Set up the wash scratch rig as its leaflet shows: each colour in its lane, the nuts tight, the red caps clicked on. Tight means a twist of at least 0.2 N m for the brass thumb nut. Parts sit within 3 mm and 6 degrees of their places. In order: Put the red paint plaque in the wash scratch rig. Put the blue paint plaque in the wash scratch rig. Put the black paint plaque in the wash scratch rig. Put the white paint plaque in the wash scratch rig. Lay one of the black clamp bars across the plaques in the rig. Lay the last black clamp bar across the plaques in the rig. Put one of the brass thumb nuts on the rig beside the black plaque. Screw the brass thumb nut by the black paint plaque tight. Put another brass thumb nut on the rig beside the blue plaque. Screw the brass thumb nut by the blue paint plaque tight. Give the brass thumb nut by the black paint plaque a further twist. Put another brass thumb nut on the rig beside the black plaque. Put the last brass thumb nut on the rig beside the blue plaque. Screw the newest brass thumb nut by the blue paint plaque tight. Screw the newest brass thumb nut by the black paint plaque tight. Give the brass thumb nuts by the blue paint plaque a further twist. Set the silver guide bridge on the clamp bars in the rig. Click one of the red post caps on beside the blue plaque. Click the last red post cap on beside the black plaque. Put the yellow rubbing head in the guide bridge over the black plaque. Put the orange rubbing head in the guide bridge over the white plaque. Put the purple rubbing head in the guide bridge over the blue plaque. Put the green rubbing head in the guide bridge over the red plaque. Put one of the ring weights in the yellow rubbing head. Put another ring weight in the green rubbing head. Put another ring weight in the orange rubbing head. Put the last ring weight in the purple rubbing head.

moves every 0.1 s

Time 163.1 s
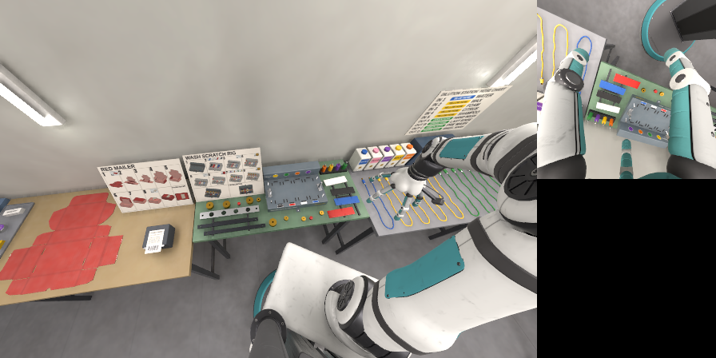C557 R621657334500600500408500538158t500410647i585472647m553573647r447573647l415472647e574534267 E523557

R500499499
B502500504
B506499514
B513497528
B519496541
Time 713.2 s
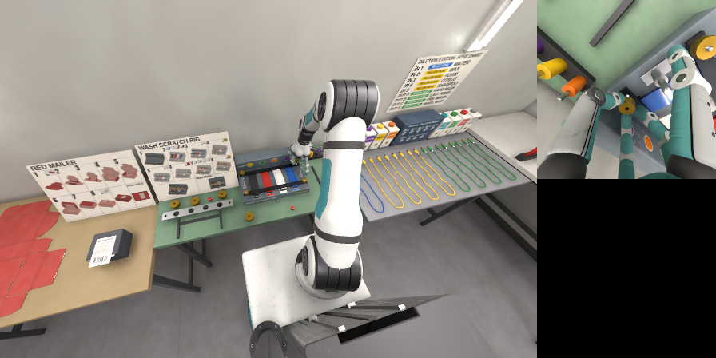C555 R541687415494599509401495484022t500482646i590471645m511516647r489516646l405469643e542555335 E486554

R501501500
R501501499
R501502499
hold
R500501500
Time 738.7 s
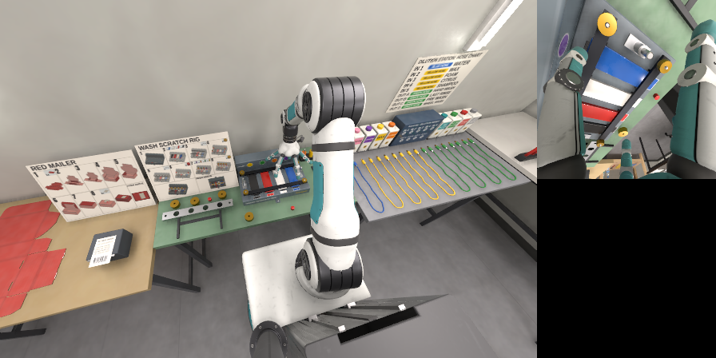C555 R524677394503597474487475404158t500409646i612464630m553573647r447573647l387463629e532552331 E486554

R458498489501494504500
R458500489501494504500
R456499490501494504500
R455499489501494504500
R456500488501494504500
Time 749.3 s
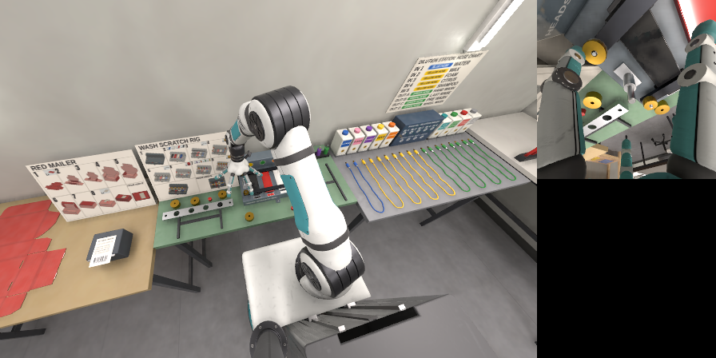C555 R466687376496597478517479404158t500407645i612464630m553573647r447573647l387463629e508556326 E486554

Rt500501500
R503499501
R504499503t500502501
R505500504t500502502
R506500505t500503502
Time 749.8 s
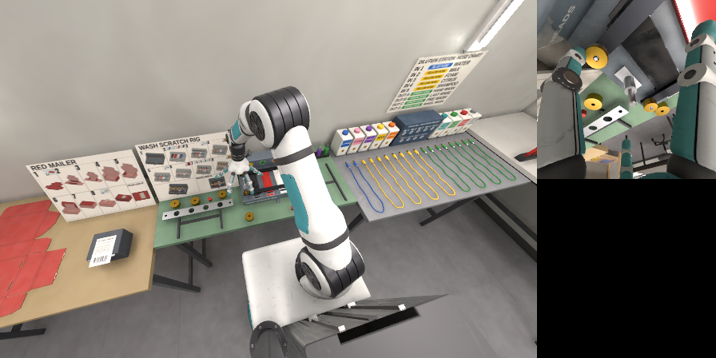C555 R466687377496598478517479404158t500408646i612464630m553573647r447573647l387463629e508556327 E486554

R507499504
R507499502
R507499501t500503501
R508499500
R509499500t500504501
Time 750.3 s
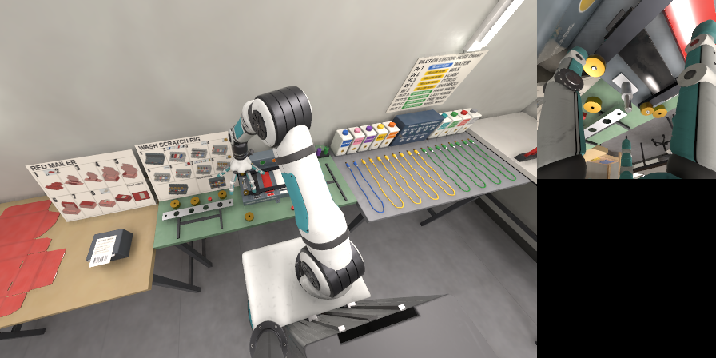C555 R468687379496598478516479404158t500408646i612464630m553573647r447573647l387463629e509556327 E486554

R509499499
R509499497
R508499495t500505502
R507499494
R506499493
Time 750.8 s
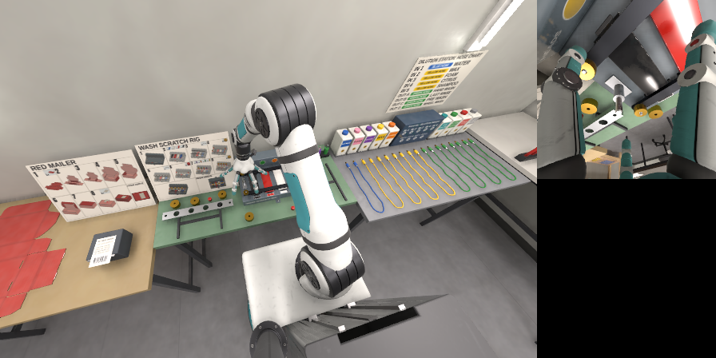C555 R472687378496598479515480403158t500407645i612464630m553573647r447573647l387463629e510555327 E486554

R505499493t500507503
R504499492t500508503
R503499491t500509504
R502499491t500510504
R501499491t500511504
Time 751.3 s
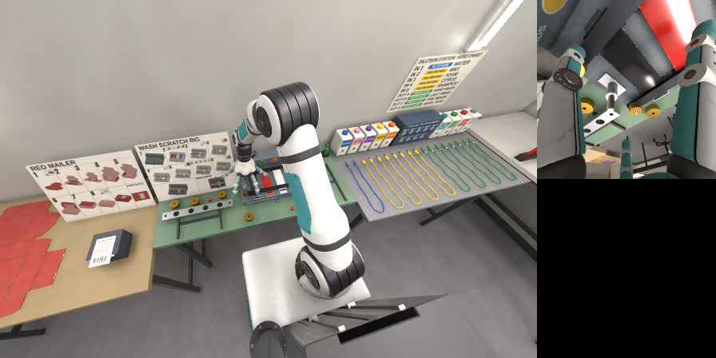C555 R473686376496598479514480403158t500405645i612464630m553573647r447573647l387463629e511554325 E486554

R499499490t500512505
R496499490t500512504
R495500492t500509503
R494500494
R494500495t500499500
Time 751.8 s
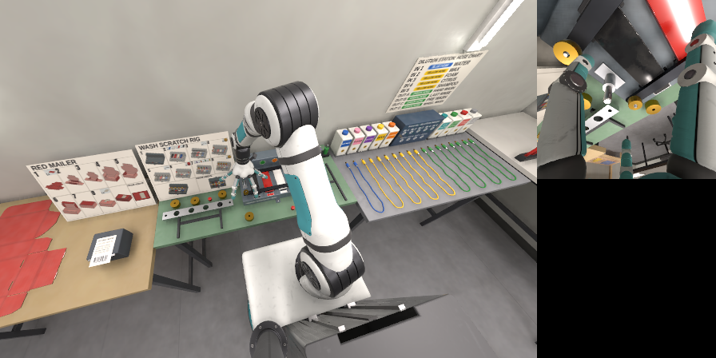C555 R471686372496598479514479403158t500418650i612464630m553573647r447573647l387463629e510553324 E486554

R496500496t500494498
R496499497t500492497
R496498498t500492497
R495499500t500492497
R495500501t500492497
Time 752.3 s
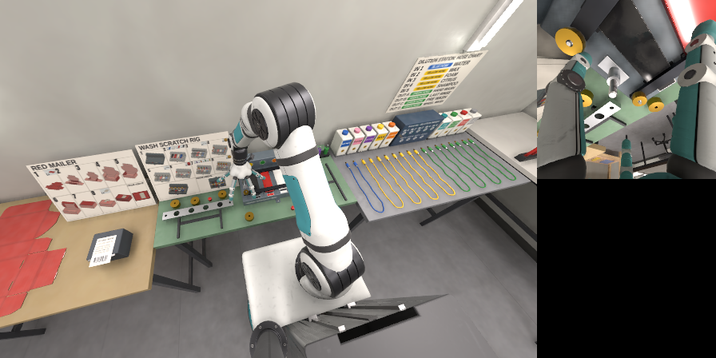C555 R468687371496597478515479403158t500414648i612464630m553573647r447573647l387463629e509553324 E486554

R495499502t500491496
R496499504t500491496
R496499505t500490496
R497499506t500489496
R499499507t500489495
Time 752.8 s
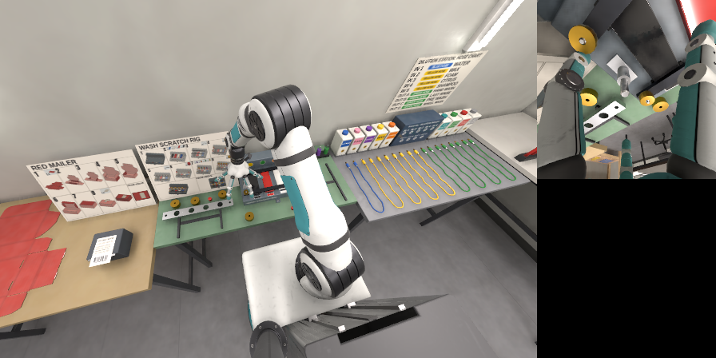C555 R466687373496597478516479404158t500412647i612464630m553573647r447573647l387463629e508554325 E486554

R501498508t500490495
R502498508t500491496
R503499505t500493497
R503499502
Rt500500501
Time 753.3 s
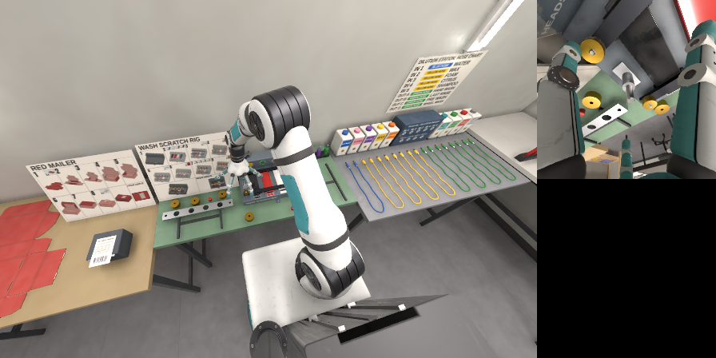C555 R466687375496597478516479404158t500402643i612464630m553573647r447573647l387463629e507556326 E486554

Rt500503502
Rt500505502
R502499500t500506503
R502500503t500507503
R503500504t500508503
R505500504
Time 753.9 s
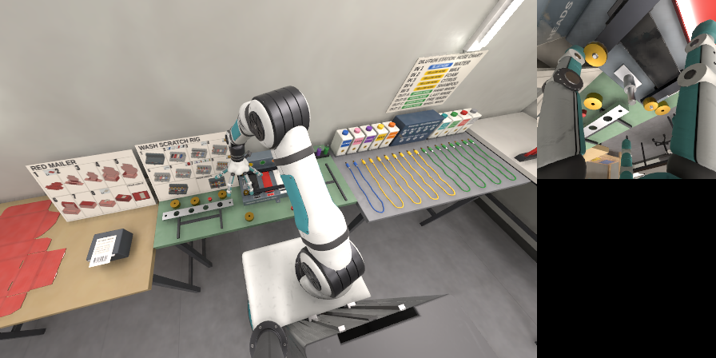C555 R466687377496598479516479403158t500407646i612464630m553573647r447573647l387463629e508556326 E486554

R506500503t500506502
R507500503
R508500502
R509499501
R509499499t500505502
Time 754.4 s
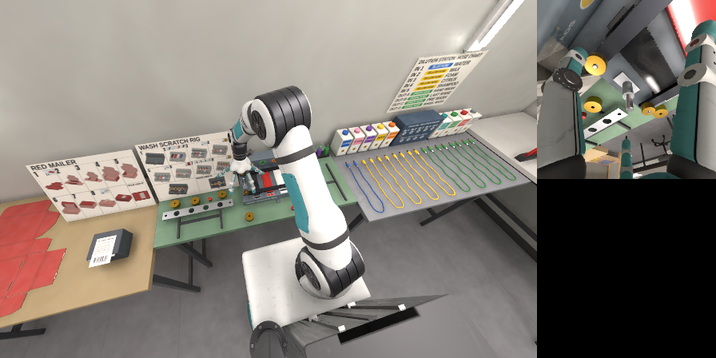C555 R468687379496598479517480404158t500409646i612464630m553573647r447573647l387463629e509556327 E486554

R508499498
R508499497
R508499496t500507503
R507499495t500508503
R506499495
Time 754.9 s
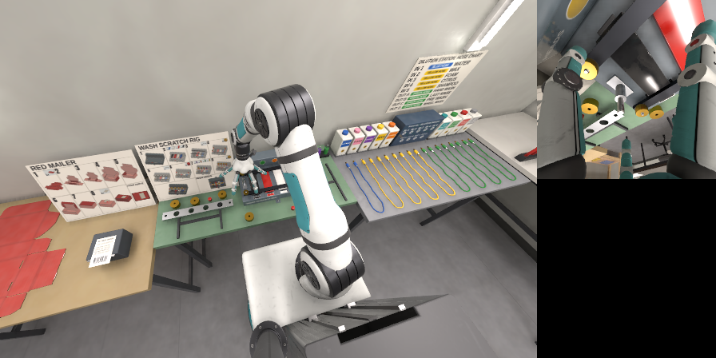C555 R471687379496598479516480403158t500407646i612464630m553573647r447573647l387463629e510555327 E486554

R505499494t500510503
R505499493
R504500492t500511504
R503500491
R502499490t500511504
